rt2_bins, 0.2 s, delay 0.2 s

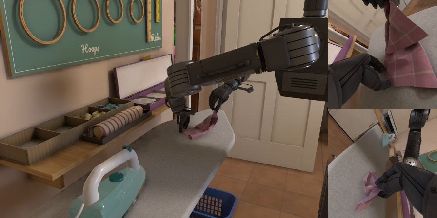R 392 -124 986, 39 6 -92, 15 98 13, 0, tips 11 37 104, 22 40 105, 2 40 106, -10 38 102, -23 40 92. L 518 -61 893, 13 -3 -99, -7 100 -3, 29, tips 13 -19 104, 18 -60 105, 3 -60 105, -11 -61 102, -23 -62 92. Base. Camera -9 1013 1366, 48 -82 -30, -86 -50 0

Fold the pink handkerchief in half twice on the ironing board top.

0 128 128 128 128 128 128 255 128 128 128 128 128 128 128 128 128 128 128 128 128 128 128 129 129 128 128 128 128 192 128 119 126 128 132 127 128 130 127 128 133 128 128 133 128 128 128 128
